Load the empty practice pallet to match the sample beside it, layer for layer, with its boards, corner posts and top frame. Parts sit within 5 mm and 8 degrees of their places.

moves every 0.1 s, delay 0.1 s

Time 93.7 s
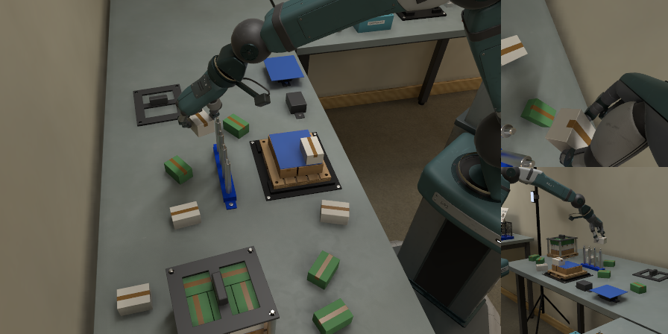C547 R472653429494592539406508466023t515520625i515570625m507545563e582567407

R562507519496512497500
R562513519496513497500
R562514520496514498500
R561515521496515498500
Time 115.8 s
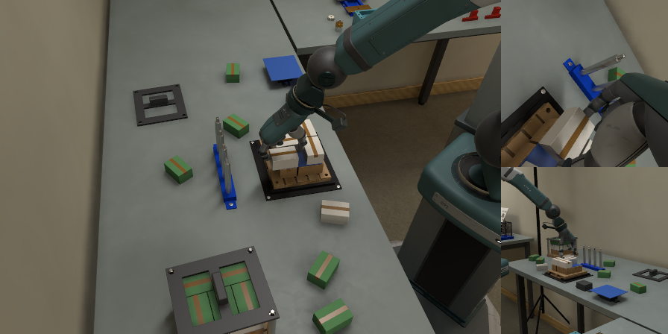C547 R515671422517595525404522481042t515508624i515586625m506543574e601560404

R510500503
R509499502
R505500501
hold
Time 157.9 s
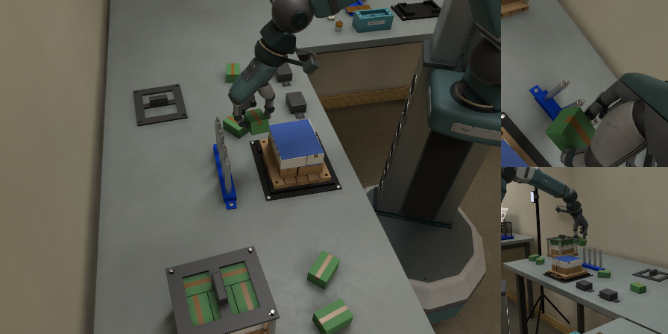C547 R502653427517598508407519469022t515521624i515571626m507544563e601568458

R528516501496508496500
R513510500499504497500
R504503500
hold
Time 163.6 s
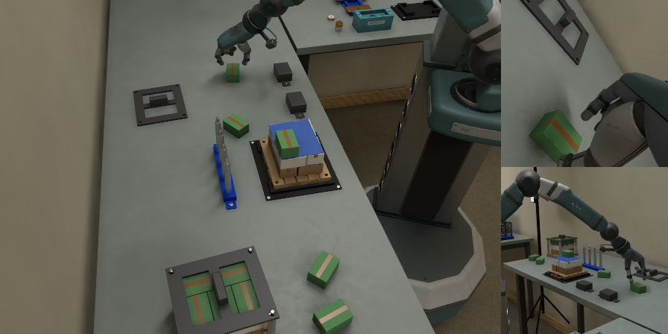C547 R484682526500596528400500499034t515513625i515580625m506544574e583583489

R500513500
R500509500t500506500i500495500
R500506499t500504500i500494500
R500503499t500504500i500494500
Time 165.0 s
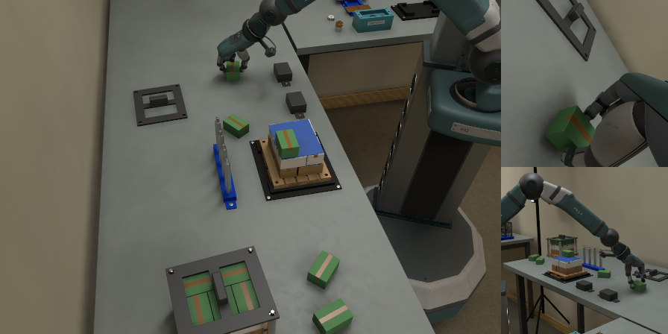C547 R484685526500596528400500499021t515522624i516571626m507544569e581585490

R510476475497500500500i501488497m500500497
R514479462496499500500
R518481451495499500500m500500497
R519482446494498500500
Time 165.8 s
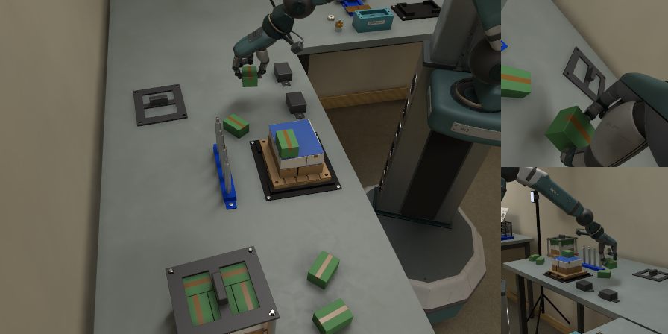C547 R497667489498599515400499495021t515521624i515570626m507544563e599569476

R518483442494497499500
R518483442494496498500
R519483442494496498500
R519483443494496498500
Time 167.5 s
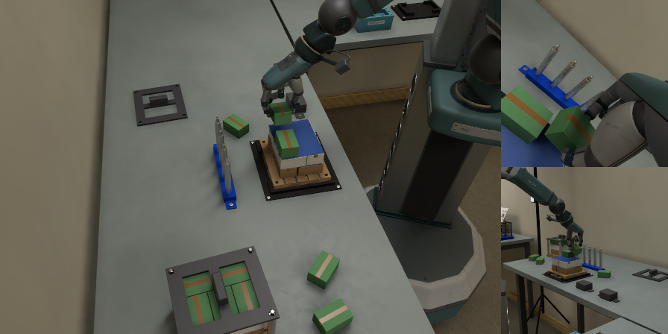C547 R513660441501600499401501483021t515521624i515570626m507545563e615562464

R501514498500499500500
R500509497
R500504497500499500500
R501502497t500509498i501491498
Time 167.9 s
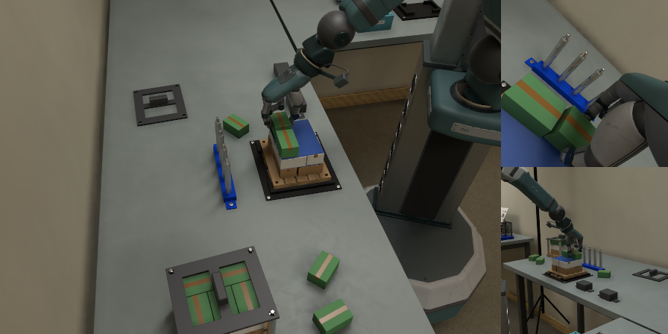C547 R514666441501600499402501482021t515521624i515570625m507545563e612563463

Rt500503500i500497500
R500501498t500499500i500501500
Rt500497500i500503500
Rt500496500i500505500
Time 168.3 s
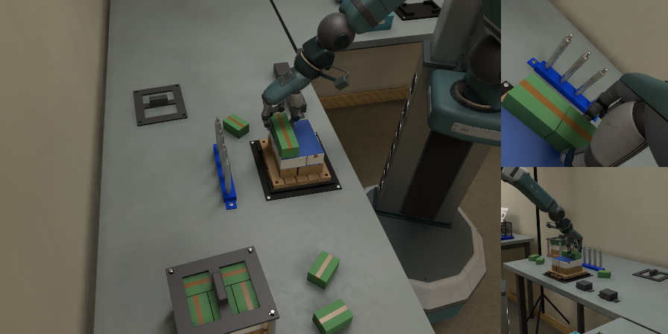C547 R514667440501600499402501481023t515520625i515571626m507545563e611563463

hold
Rt500499500m500499503
Rm500500506
Rm500499507
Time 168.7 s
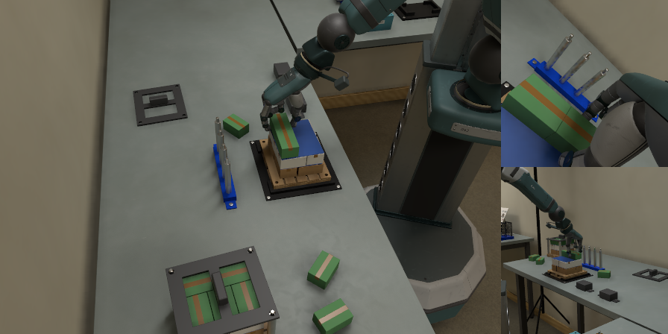C547 R514667440502600499402501481028t515517625i515576626m507544564e611563463

Rm500500506
Rm500500505
hold
hold
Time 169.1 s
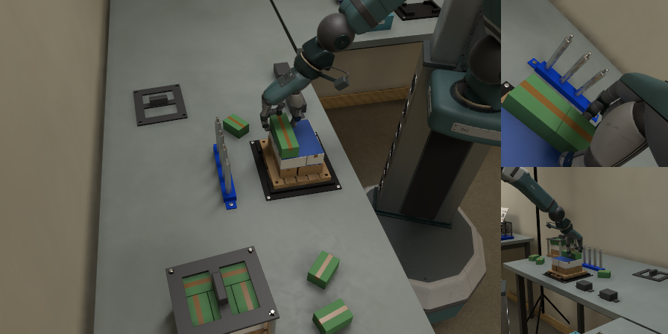C547 R514667440502600499402501481028t515517625i515576626m507544572e611563463

R501487499
R501475494500498500500t500495500i500505500
R505477480501494500500t500486500i500515500
R508487464502489500500m500500501
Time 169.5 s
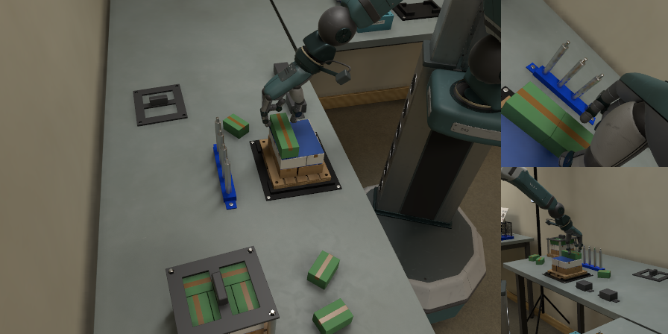C547 R514661439501600499402501480030t515516625i515577626m507544574e614562463

R511495450503485501500
R515501441503482502500
R515507437502482502500
R515513436502482502500
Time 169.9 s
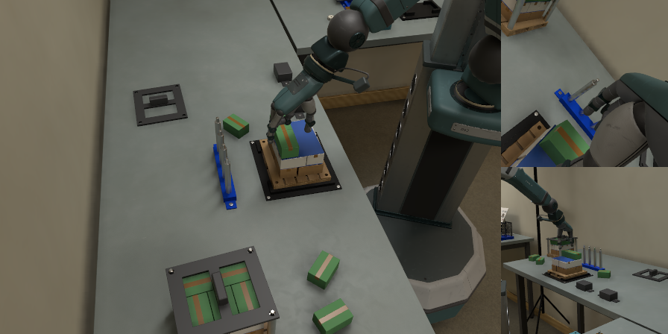C547 R518658419500600504408501460049t515503625i515591626m507544574e615562460

R515516435502483502500
R516517435501483502500
R517518437502483502500
R517519438502484503500
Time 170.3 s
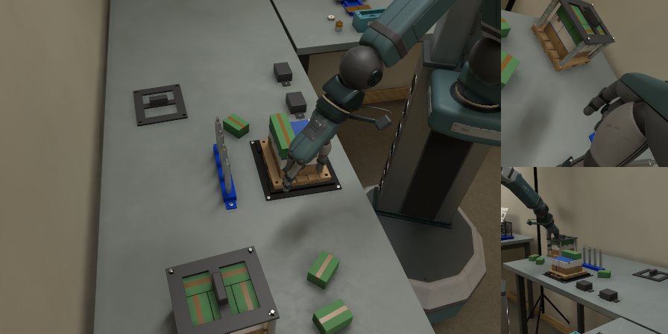C547 R524665393495600507422501437050t515503624i515591626m507544574e610565450

R517519438501485503500
R516518441501486503500
R513519454501489502500
R509518469500493501500
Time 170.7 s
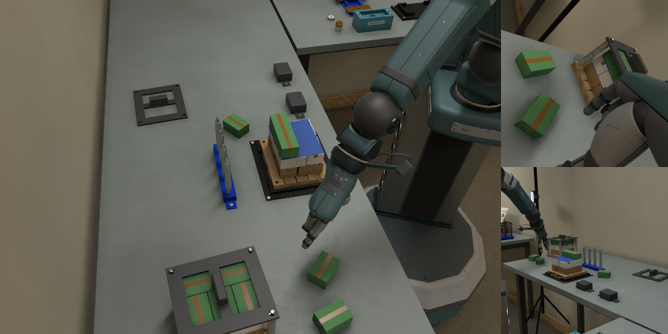C547 R530672367490599508439500421050t515503624i515591626m507544575e605572438

R506511484499497501500
R503504494
hold
hold
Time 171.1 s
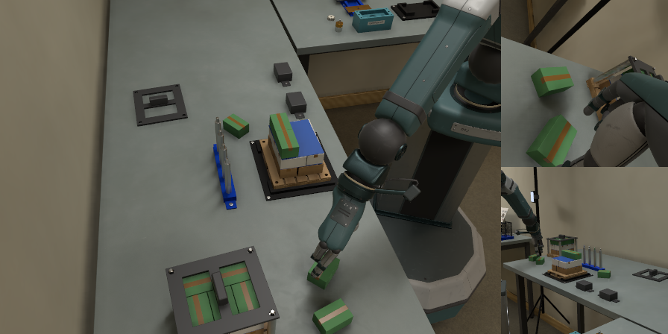C547 R532677359488599508444500417050t515503624i515591626m507544575e603575432

R500510499
R500519499
R500521500
R500517500t500504500i500497500
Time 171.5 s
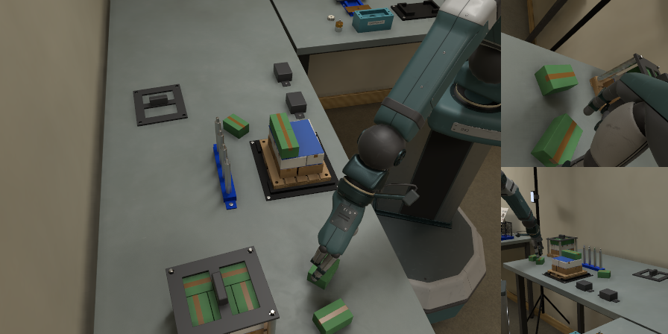C547 R532682359488599508444500417050t515503624i515591626m507544575e602577431

R501513501
R500510500t500504500i500497500
R500506500t500504500i500497500
R500503500t500504500i500497500
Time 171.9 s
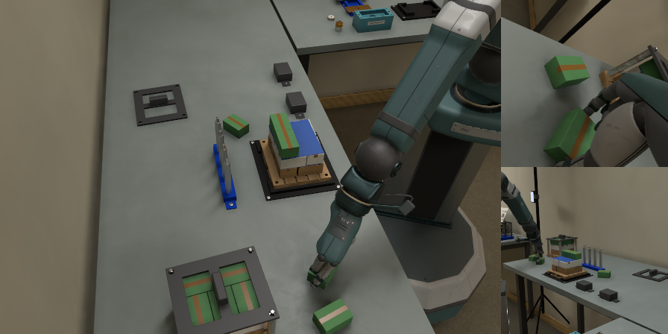C547 R532688359488599508444500417045t515506624i515588626m507544575e600579429

Rt500504500i500497500
Rt500503500i500497500
Rt500503500i500497500
Rt500503500i500496500
Rt500499500i500501500
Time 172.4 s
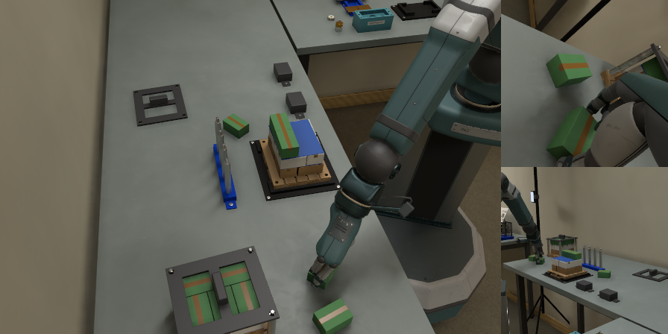C547 R532689359488599508444500417037t515511625i515583626m507544575e600580429

Rt501503500i501497500m500500499
R500498500t501508499i501493499m500500497
R499487501t501511499i501489499
R499475504500501500500m500500497
R499470515500503499500t500512499i500488499m500500497
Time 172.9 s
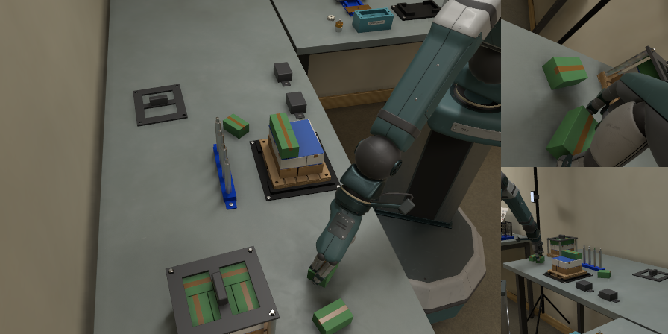C547 R532685359488599508444500417035t515513624i515582625m507544572e600579429

R499470528499507498500m500500497
R500471543498511497500i501488499m500500497
R500472554498513497500m500500497
R500472558497514497500
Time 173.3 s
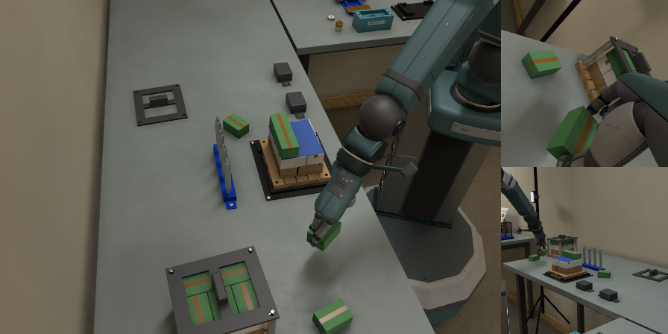C547 R532670377492600506432499427035t515513624i515582625m507544567e609568443

R499472560497516497500m500500497
R499473561498516497500
R499473561498516497500m500500497
R498473561497518497500
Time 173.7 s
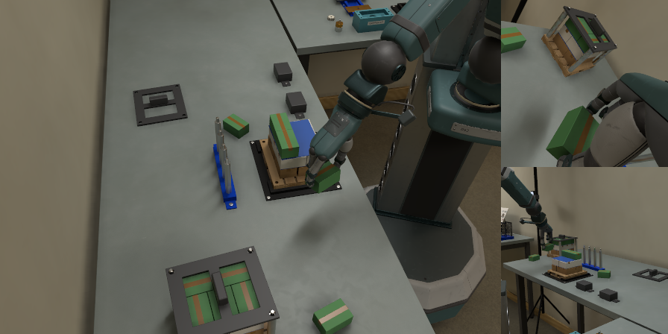C547 R533660399497600503418499442035t515513624i515582625m507544565e618562455

R498476562497519497500
R498487564497519497500
R498500563498519498500
R498509551498515498500
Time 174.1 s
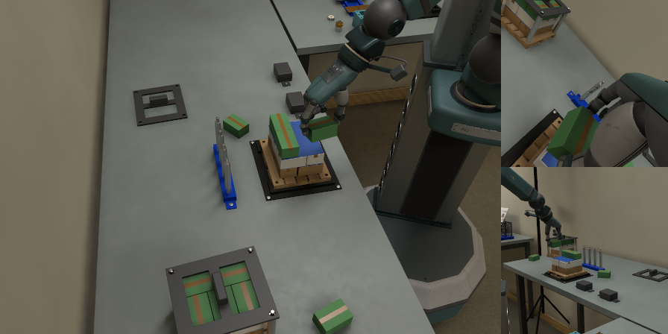C547 R533652424501600497405500468035t515513624i515582625m507544563e631558465

R499513536499511499500
R499509520500506500500
R499503509
hold
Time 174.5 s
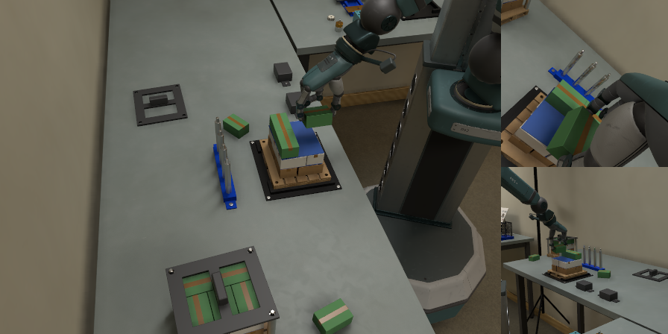C547 R533656436501600495402500481035t515513624i515582625m507544563e634558467

hold
hold
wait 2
R499500501
hold
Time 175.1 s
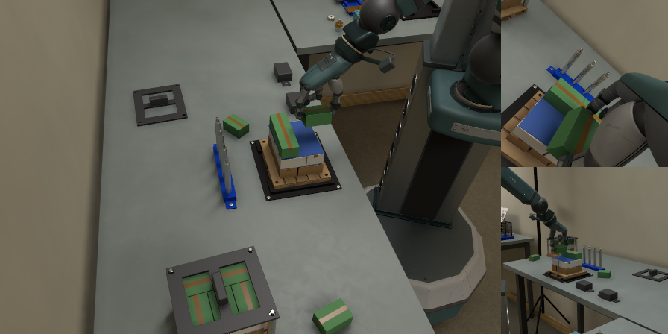C547 R533656437501600495402500481035t515513624i515582625m507544563e634558467

hold
hold
R500509500
R500519500499501500500
R499521500
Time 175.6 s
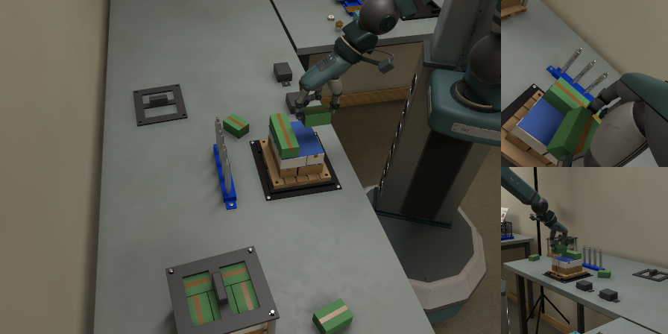C547 R533658437501600495402500481035t515513624i515582625m507544563e632558467

R499517500
R500512498
R501507497500499500500
R501503498
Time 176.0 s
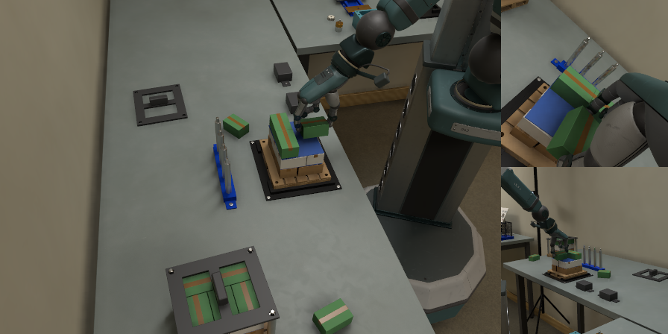C547 R533665437501600495402500482035t515513624i515582625m507544563e627559466

R501502499t501509499i500491499m500501500
Rt500503500i500497500
Rt500499500i500501500m500499500
Rt500497500i500503500m500499500
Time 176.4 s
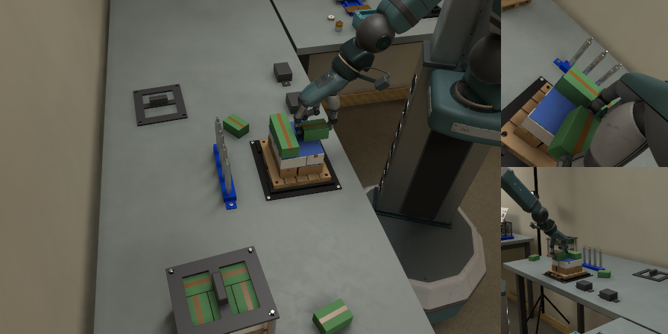C547 R533666436501600495402500481036t515512624i515582625m507545563e627559465

Rt500496500i500504500
hold
Rt500497500m500500503
Rm500500506
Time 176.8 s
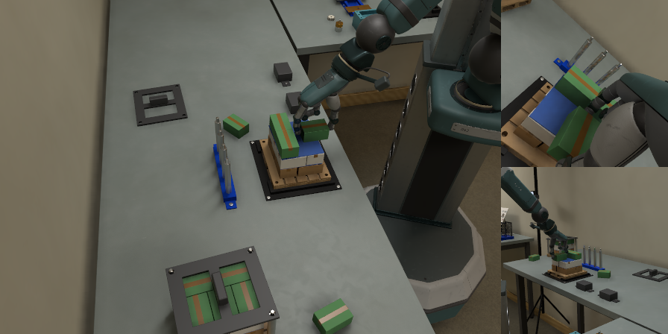C547 R533666436501600495402500481041t515509624i515586625m507544563e627559465

Rm500500508
Rm500500506
Rm500500505
hold
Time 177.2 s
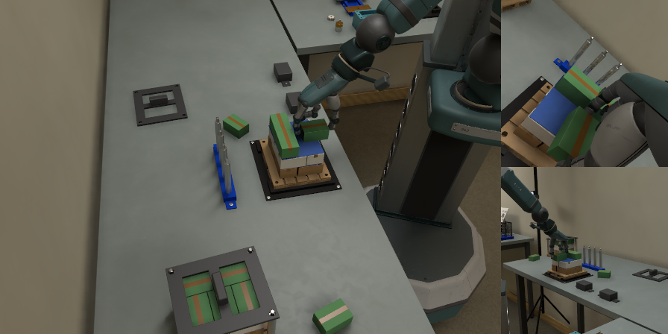C547 R533666436501600495402500481043t515507624i515587625m507544571e627559465

hold
R503494502497500511500
R506488503495500521500
R504490502496500516500
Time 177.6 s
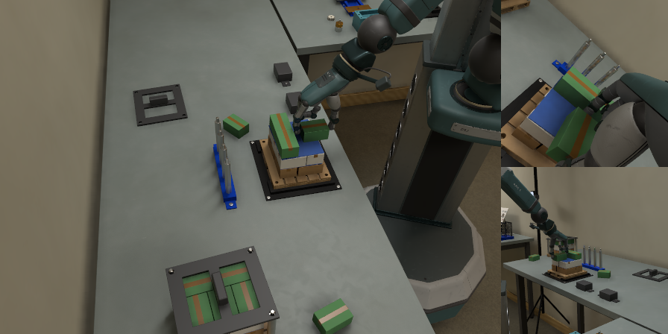C547 R533666436495600493402494481043t515507624i515587625m507543574e629559466

R498497499
R490501497
R487500497
R486500497
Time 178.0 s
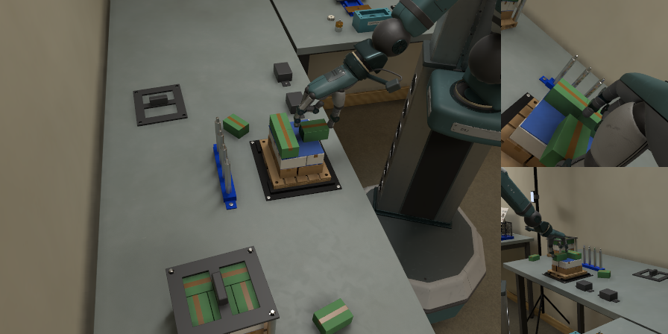C547 R532663436481598490404479482043t515507624i515587625m507543574e632558467

R487500498
R493500499
hold
hold
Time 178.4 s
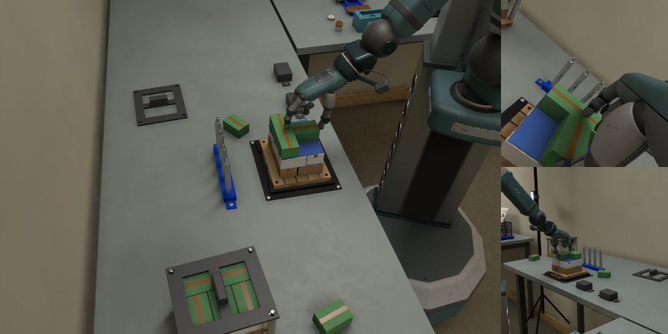C547 R527663435481598490404480482044t515507624i515587625m507543574e628559466

R502497500
R503492500t500496500i500504500
R503483496500499500500
R501478488500498499500
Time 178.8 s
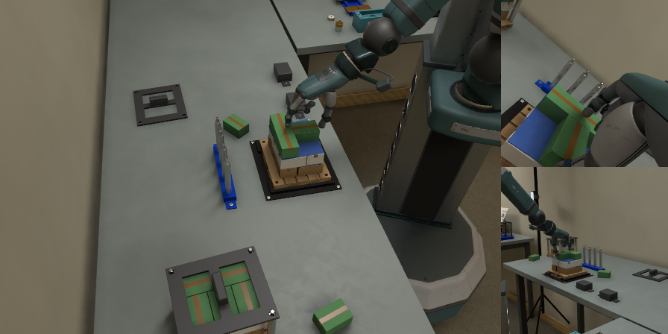C547 R528661435481598490404479482045t515506624i515588625m507543574e629559466

R501485471498495498500
R502496453497493497500
R503506443497492496500
R504512438496492495500
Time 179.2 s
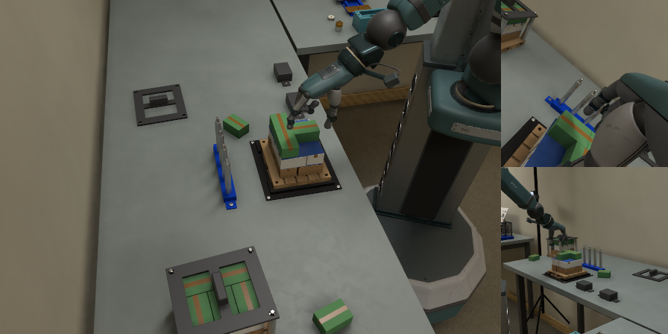C547 R528655423484598486405481476049t515503624i515590625m507543574e631559465

R504515437496492495500
R504515435497492495500
R504515435497493495500
R504514435497494496500
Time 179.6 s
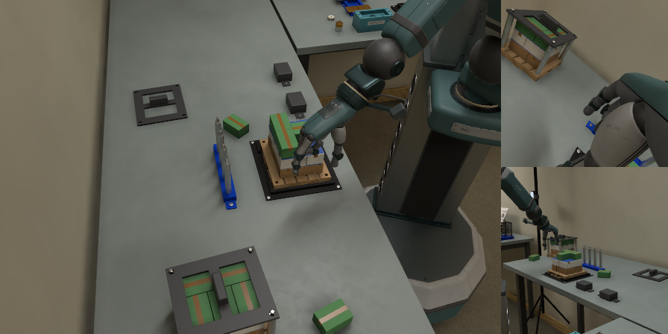C547 R529661397494598481407487465049t515503624i515590625m507543574e619561457

R504515435497494496500
R504515435497495495500
R504515436497496495500
R505515437498496495500
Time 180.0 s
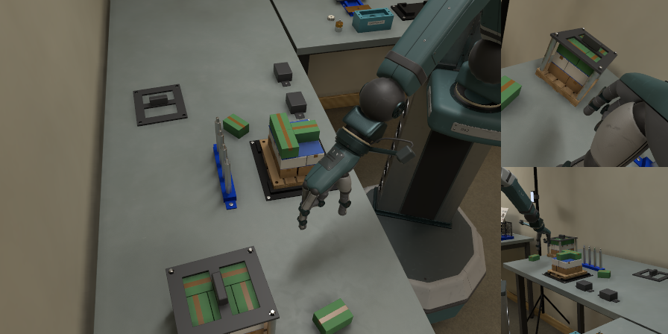C547 R530667370503597478410493458049t515503624i515590625m507543574e609568443

R505515438498497496500
R505515442498498496500
R504516455498498497500
R503515470499499498500
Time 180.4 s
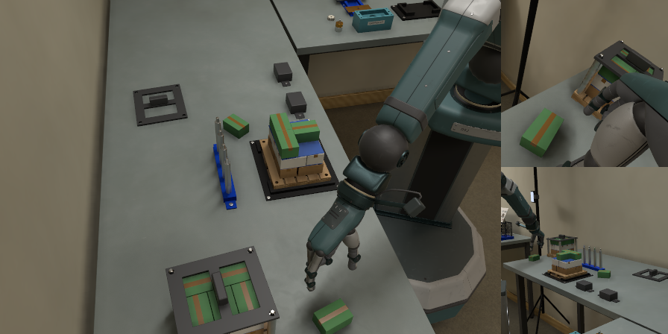C547 R532673344511596476412499453049t515503624i515590625m507543574e602579428

R502509484
R501504495
hold
hold
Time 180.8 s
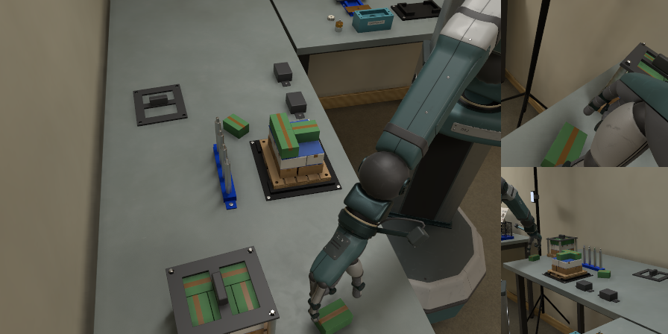C547 R533678335513596475412500452049t515503624i515590625m507543574e600584423

R500509500
R500518500
R500521499
R500518500t500505500i500495500
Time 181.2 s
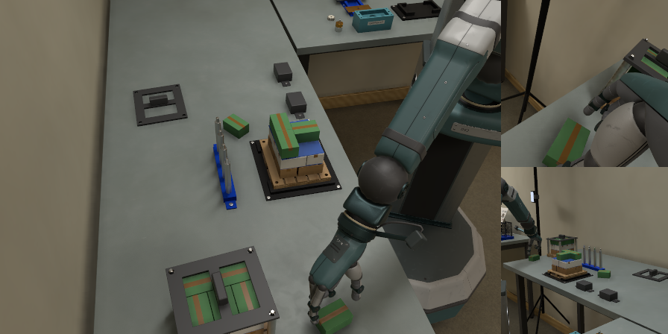C547 R533682336513596475412500452049t515503624i515590625m507543574e599585422

R500513500
R499509500i500495500
R499505500t501504500i500495500
R500503500t500504500i500495500
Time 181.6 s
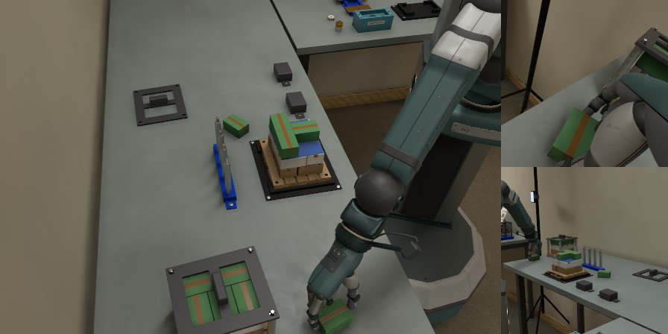C547 R533688335513596475412500452042t515507624i515585625m507543574e597588420

Rt500504500i500495500
Rt500504500i500499500
Rt500501500i500498500
Rt501505500i501493500m500500499
Rt501510499i501489499m500500497
Rt501511499i501489499
R500498500t500512499i501488499m500500497
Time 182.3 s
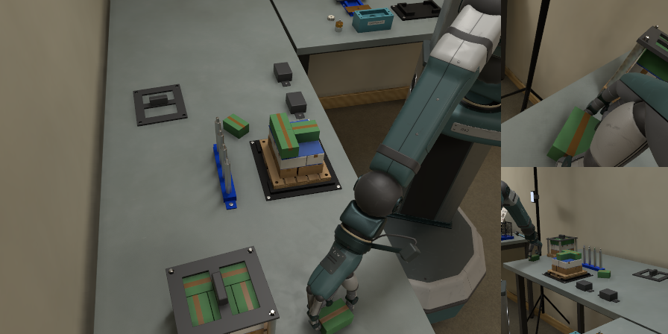C547 R533689335513596475412500452036t515511624i515581625m507544572e597588420

R500487501m500500497
R500476503m500500497
R501473514m500500497
R501476528501501501500
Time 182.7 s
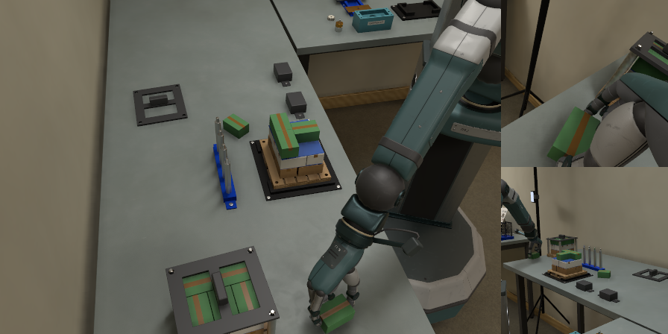C547 R533683336513596475412500453036t515511624i515580625m507544569e598586421

R501478542502502501500t501512499m500500497
R501480553503502501500
R501481558504503501500m500500497
R501482558504503501500
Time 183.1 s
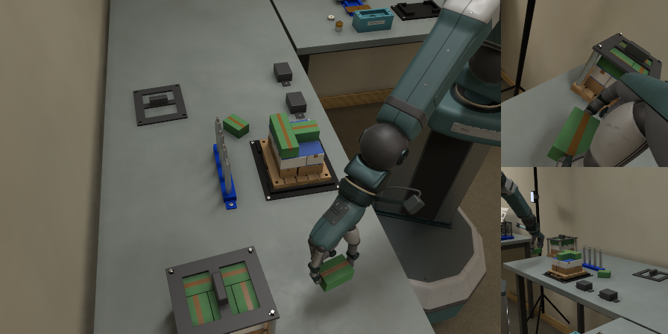C547 R533674353510597477411499455036t515511624i515580625m507544565e604575433

R500482558504504501500
R500482559504505501500m500501499
R501482560504505501500
R501483560504505501500
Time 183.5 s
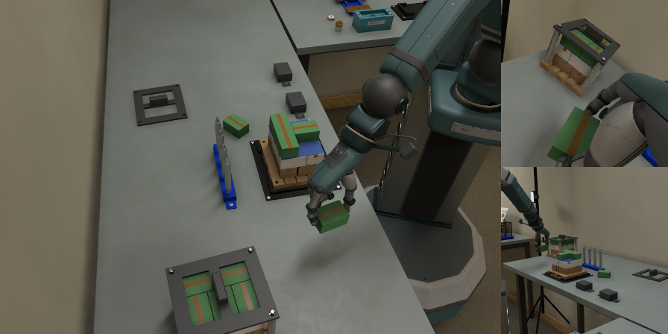C547 R534666378507598481408499461036t515511624i515580625m507544563e613565448

R500482560504506501500
R500482560504507500500
R500484559504507500500
R499487557504507500500
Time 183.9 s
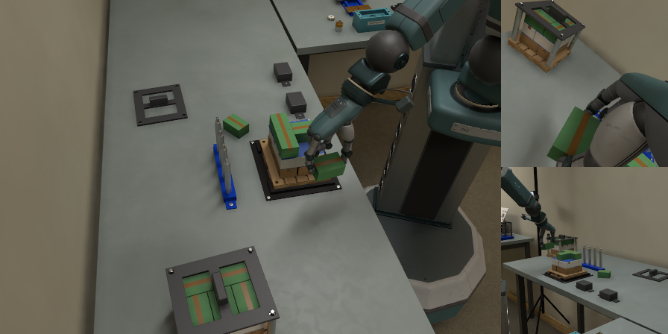C547 R535658404504599485405499469036t515511624i515580625m507545563e624560460

R498495547504506500500
R498503534503505500500
R498504520
hold
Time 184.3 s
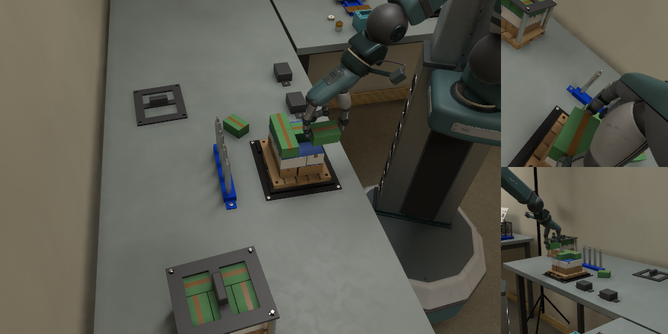C547 R535656423502599489402500478036t515511624i515580625m507545563e632558466

hold
hold
R499500501
hold
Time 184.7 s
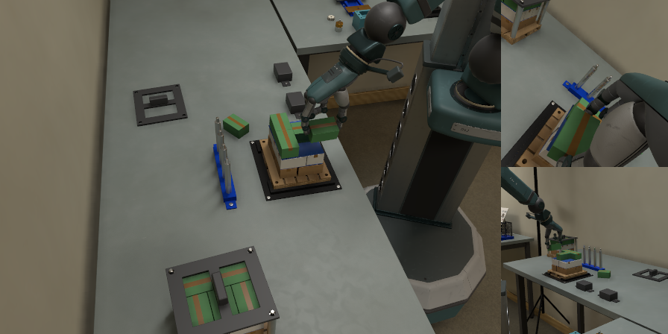C547 R535656425502599490402500479036t515511624i515580625m507545563e632558466

R500506501500501499500
R500516502500502498500
R499521502500502498500
R499520501
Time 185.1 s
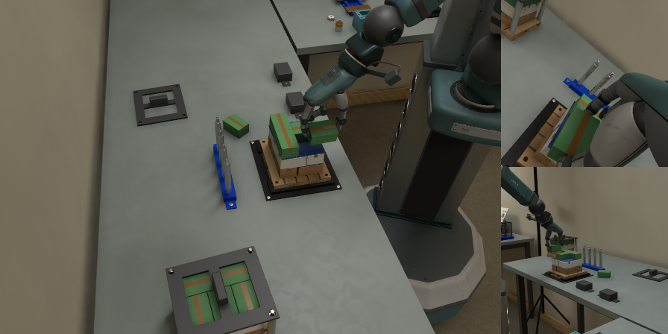C547 R535659425504599490402502480036t515511624i515580625m507545563e630559465

R500515500500501500500
R501510501
R500505502
R500503503
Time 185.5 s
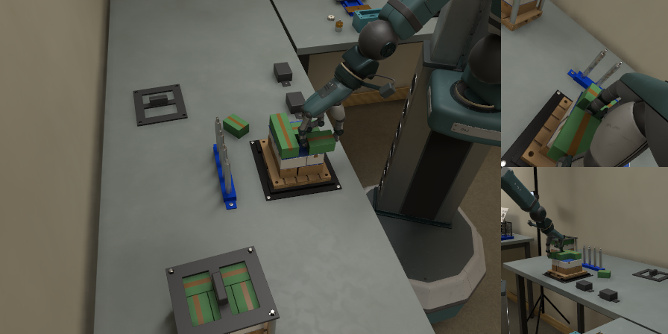C547 R535666426505599489402503481036t515511624i515580625m507545563e625559464

R500502502500501500500t501506500i500494500
Rt499500500i499500500
Rt500498500i500502500
Rt500496500i500504500
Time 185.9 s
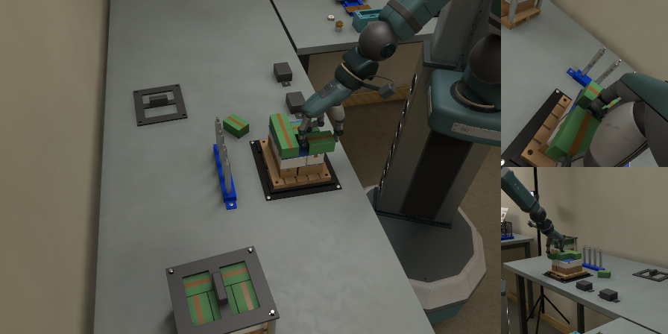C547 R535667426504599489402502482037t515511624i515581626m507545563e625559464

Rt500496500i500504500
Rt500498500m500500501
Ri500502500m500499505
Rm500498507
